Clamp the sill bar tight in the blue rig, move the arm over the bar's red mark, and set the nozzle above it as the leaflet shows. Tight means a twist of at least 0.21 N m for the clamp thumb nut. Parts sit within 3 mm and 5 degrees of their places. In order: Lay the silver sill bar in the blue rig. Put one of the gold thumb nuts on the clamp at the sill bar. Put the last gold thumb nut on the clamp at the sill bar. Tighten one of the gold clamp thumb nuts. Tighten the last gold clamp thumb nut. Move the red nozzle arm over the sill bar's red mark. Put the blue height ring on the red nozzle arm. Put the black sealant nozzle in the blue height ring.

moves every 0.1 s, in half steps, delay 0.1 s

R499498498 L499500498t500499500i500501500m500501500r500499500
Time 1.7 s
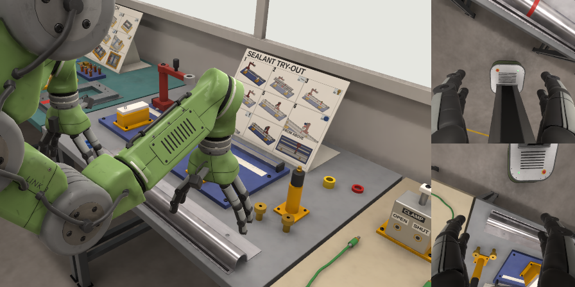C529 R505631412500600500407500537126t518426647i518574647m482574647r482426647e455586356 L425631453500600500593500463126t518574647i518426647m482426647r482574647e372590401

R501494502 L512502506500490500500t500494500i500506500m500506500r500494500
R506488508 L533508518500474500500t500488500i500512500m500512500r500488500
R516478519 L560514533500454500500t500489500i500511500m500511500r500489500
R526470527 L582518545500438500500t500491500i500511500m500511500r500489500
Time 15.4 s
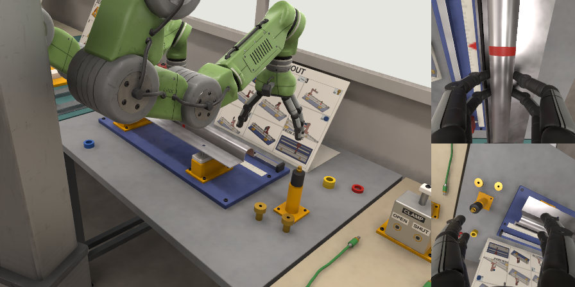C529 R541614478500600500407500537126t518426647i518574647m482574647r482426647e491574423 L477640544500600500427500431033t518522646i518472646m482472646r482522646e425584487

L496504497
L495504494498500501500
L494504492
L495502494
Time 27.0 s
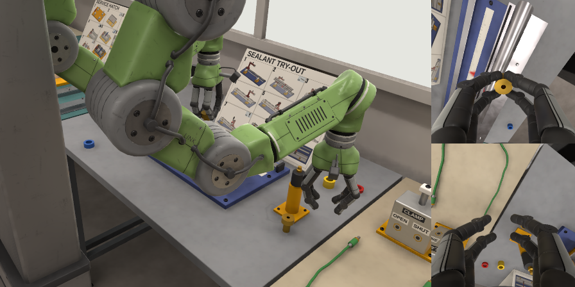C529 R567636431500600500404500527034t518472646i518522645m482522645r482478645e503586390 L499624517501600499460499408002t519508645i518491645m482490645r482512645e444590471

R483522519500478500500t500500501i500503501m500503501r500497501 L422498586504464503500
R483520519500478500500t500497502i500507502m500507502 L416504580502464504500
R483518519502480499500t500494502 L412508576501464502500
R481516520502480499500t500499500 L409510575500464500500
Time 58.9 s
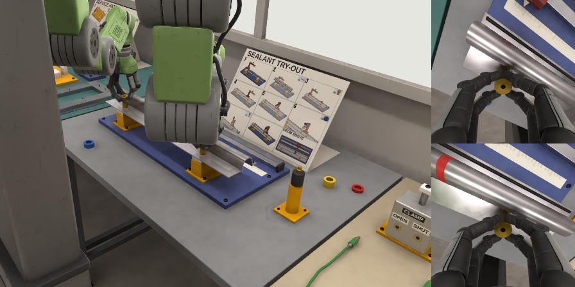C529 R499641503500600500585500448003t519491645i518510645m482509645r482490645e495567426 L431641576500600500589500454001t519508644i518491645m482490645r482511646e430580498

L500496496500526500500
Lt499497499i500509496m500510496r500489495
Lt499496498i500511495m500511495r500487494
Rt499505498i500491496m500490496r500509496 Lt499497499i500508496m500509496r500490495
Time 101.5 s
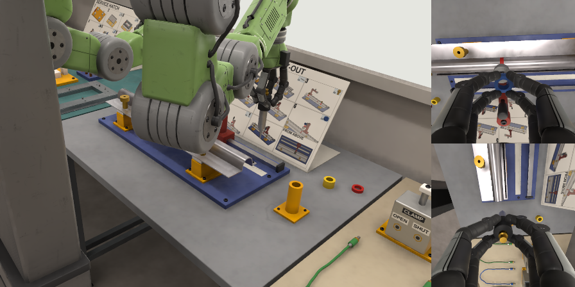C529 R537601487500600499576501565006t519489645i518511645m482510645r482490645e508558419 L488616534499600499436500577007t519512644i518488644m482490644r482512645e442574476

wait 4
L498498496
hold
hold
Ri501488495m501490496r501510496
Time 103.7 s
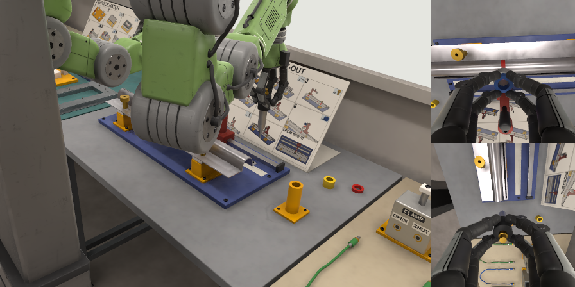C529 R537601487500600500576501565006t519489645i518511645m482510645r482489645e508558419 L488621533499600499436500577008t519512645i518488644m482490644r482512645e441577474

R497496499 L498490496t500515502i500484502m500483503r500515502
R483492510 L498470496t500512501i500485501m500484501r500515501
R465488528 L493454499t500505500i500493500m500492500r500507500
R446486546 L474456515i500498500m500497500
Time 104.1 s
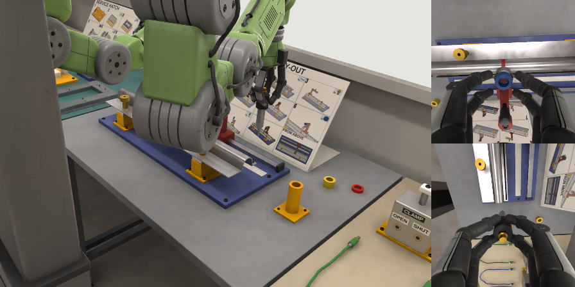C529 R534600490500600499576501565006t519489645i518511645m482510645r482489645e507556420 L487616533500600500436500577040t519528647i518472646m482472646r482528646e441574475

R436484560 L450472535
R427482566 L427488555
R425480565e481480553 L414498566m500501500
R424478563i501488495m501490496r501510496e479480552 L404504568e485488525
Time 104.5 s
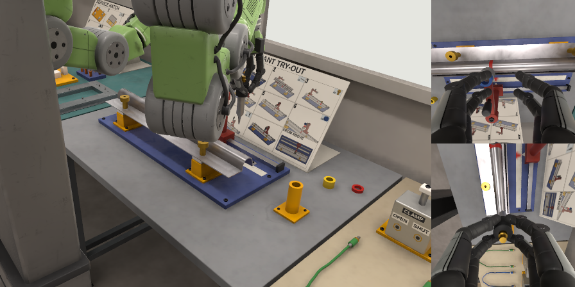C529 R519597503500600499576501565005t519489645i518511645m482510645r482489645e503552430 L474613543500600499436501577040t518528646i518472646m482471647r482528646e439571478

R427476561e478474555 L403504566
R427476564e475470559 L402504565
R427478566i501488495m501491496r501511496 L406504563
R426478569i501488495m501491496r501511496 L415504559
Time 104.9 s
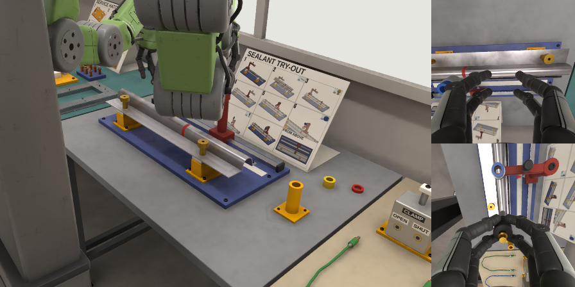C529 R504592517500600499576501565005t519489645i518511645m482509645r482489645e498545443 L454614557500600499436501577040t518528646i518472646m482472647r482528646e435569485

R430478567i501488495m501491496r501511496e471474565 L428506552e492496526
R438482556i501488495m501491496r501511496 L445506538
R448490545i501488495m501491496r501511496 L462502523
R463498529i501488495m501491496r501511496 L479498508
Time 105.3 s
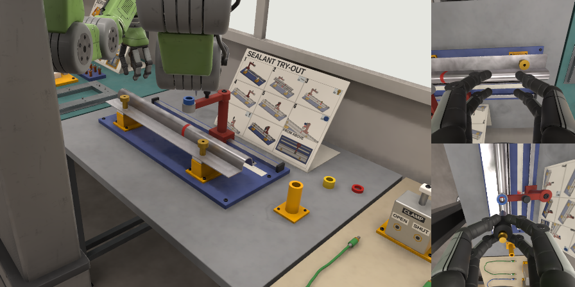C529 R491590531500600498576501565005t519489645i518511645m482510645r482489646e492539454 L442615566500600499436501577040t518528646i518472646m482472647r482528646e433568491

R476504516i501488495m501491496r501511495
R489504505i501488495m501491496r501511495
Ri501488495m501491496r501511495
Ri501488495m501491496r501510495
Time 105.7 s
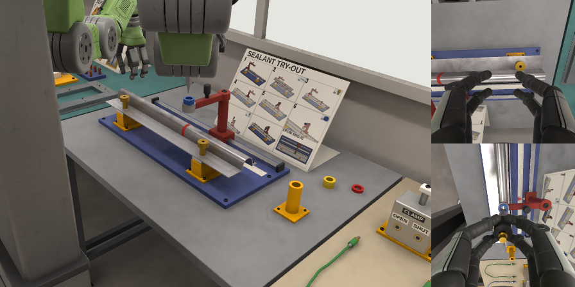C529 R487591533500600499576501565005t519489645i518511645m482510645r482490646e490538457 L441615566500600499436500577040t518528646i518472646m482472647r482528646e432568491

Ri501488495m501491496r501510495
R500500496i501488495m501491496r501510496
R500506496i501488495m501491496r501510496
R501514497i501488495m501491496r501510496
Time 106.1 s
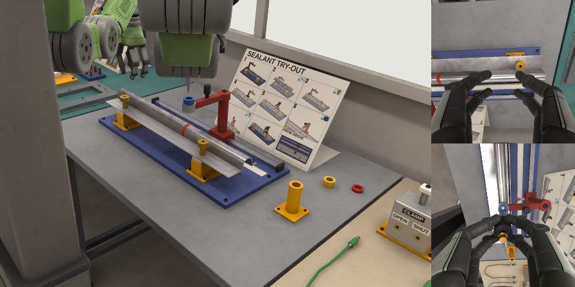C529 R487591533500600499576501565005t519489645i518511645m482510645r482489645e490539456 L441616567499600499436500577040t518528646i518472646m482472647r482528646e433568491

R503524496i501488495m501491496r501511496
R503534496i501488495m501491496r501511496
R505544496i501488495m501491496r501511495
R505548496i501488495m501491496r502511495
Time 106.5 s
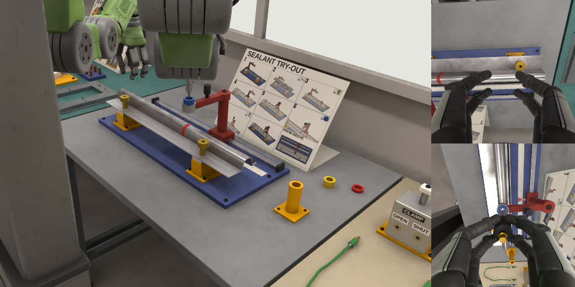C529 R488598534500600499576501565005t519489645i518511645m482510645r482489646e490543457 L441615567499600499436500577040t518528646i518472646m482472647r482528646e433568491

R502552495i501488495m502491496r502511495
R500552496i502488495m502491496r502510496
R500546496i502488495m502491496r502510496
R500540496i502488494m502491496r502510495
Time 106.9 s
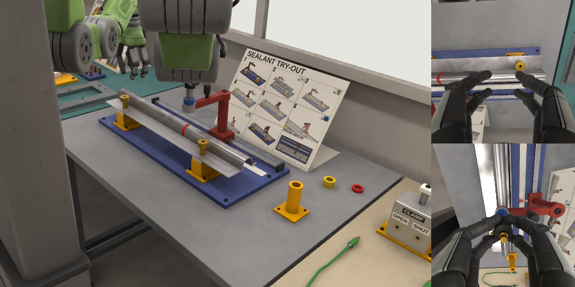C529 R488608533500600499576501565005t519489645i518511645m482510645r482490645e491547456 L441615567499600499436500577040t518528646i518472646m482472647r482528646e433568491

R500530496i502488494m502491496r502510495
R501522497i502488494m502491496r502510495
R501518497i502489495m502491497r502511496
R499508498i502488495m502491496r502511496
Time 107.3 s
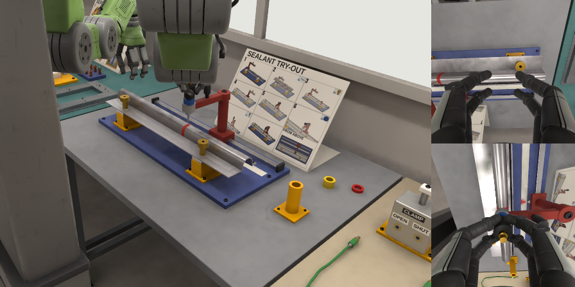C529 R488615533499600499576501565005t519489645i518510645m482509645r482489645e491551456 L441615566499600499436500577040t518528646i518472646m482472647r482528646e433568491

Ri502489495m502492497r502511496
Ri502489495m502492497r502511496
Ri502489495m502492497r502511496
Ri502489495m502492496r502511495
R501502497t499506497i501491496m501494497r501508496
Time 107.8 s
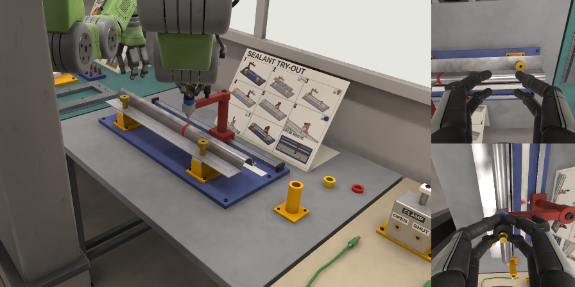C529 R488615533500600499576501565005t519489646i518510645m482509645r482489645e491551456 L441615566499600499436500577040t518528646i518472646m482472647r482528646e433568491

R500500496t500502499i500497499m500498499r500503499
Rt500499500i500501500m500501500r500499500
R500496496t500499500i500501500m500501500r500499500
R500492496t500498500i500502500m500502500r500498500
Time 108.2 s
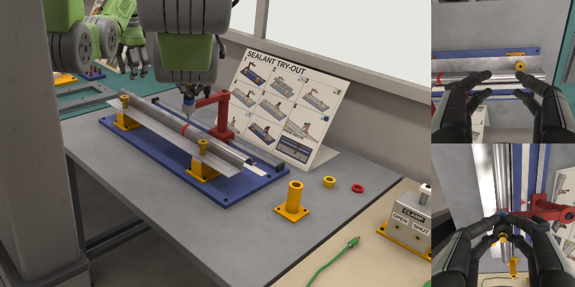C529 R488615533500600500576501565008t519488646i518511645m482510645r482488645e491551456 L441615567499600499436500577040t518528646i518472646m482472647r482528646e433568491

R500476496t500498500i500502500m500503500r500498500
R498458496t499494500i500506500m500507500r500494500
R498438496t499487500i500514500m500515501r500487500
R502432495t499487501i500513501m500514502r500484501
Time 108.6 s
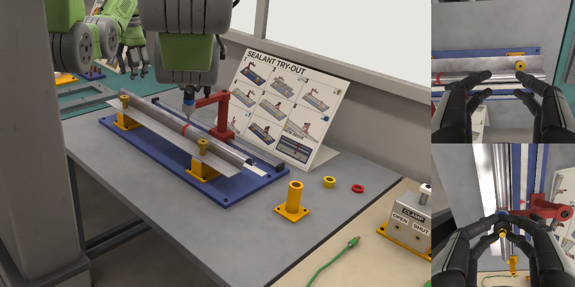C529 R488611533500600500576500565014t519484646i518514645m482513645r482484646e490549456 L441615567499600499436500577040t518528646i518472646m482472647r482528646e433568491

R516448479t500492501m500510501r500490501
R536472459i500504501r500497501
R556494437m500502500
R570502424r500501500
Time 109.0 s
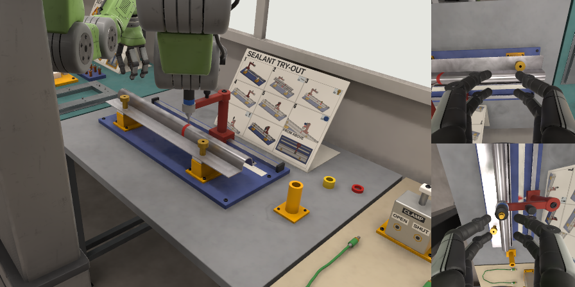C529 R493601529500600500576500565039t518472647i518527646m482527646r482471647e494548449 L441616567500600499436500577040t518528646i518472646m482472647r482528646e433568491

R576508417
R576512417
R573514421
R571516426
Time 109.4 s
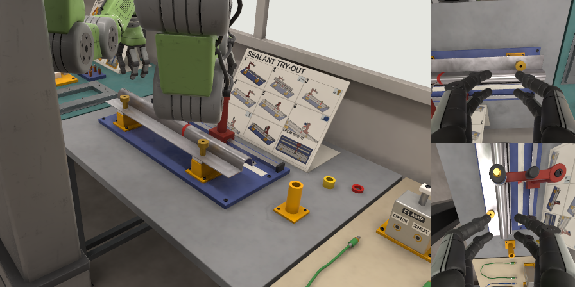C529 R508602513499600501576500565039t518472647i518527647m482528646r482472647e500555435 L441615566499600499436500577040t518528646i518472646m482472647r482528646e433568491

R575516429
R577516430
R570512433
R558508441
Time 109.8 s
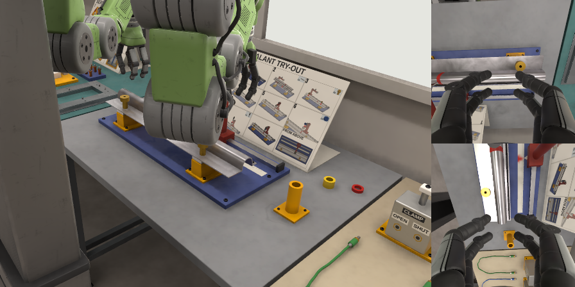C529 R521605500499600500576500565039t518472647i518527647m482528646r482472647e503558426 L441615567500600499436500577040t518528646i518472646m482472647r482528646e432568492

R545504454
R531502467
R516500481
hold
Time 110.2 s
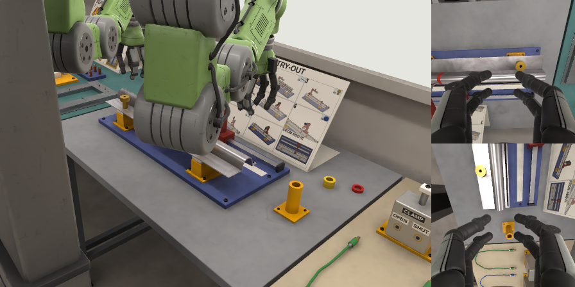C529 R531606491499600500576500565039t518472647i518527647m482528646r482472647e506560420 L441615566499600499436500577040t518528646i518472646m482472647r482528646e432568492

R501498497
hold
R500504496 L501502497
R500504496
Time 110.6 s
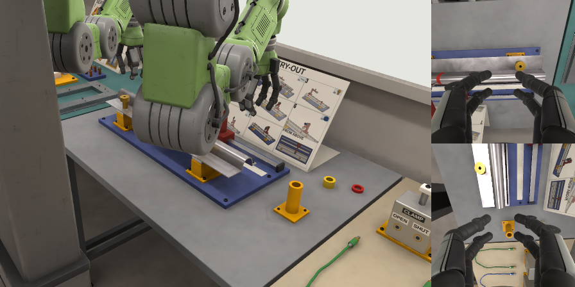C529 R532606490500600500576501565039t518472647i518527647m482528646r482472647e506560419 L441616567499600499436500577040t518528646i518472646m482472647r482528646e433568492

hold
hold
hold
hold
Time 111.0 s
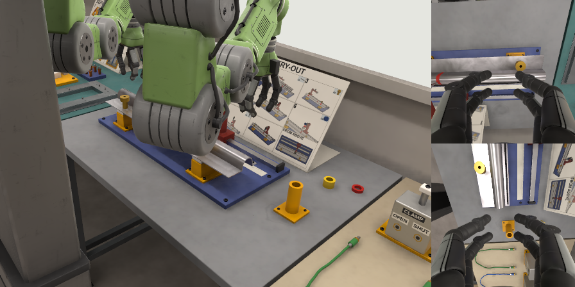C529 R532607490500600500576501565039t518472647i518527647m482528646r482472647e506560419 L441616567499600499436500577040t518528646i518472646m482472647r482528646e433568492

hold
hold
hold
hold
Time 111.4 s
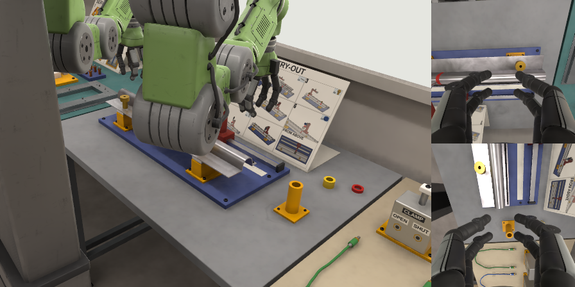C529 R532607490500600500576501565039t518472647i518527647m482528646r482472647e506560419 L441616567499600499436500577040t518528646i518472646m482472647r482528646e433568492

hold
hold
hold
hold
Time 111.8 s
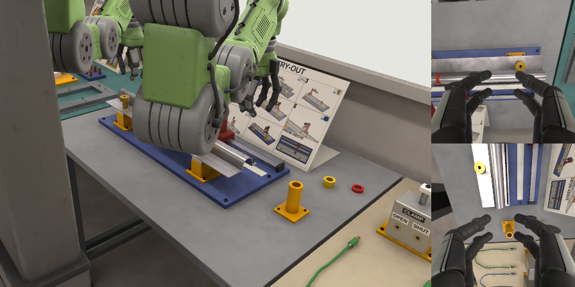C529 R532607490500600500576501565039t518472647i518527647m482528646r482472647e506560419 L441616567499600499436500577040t518528646i518472646m482472647r482528646e433568492

done
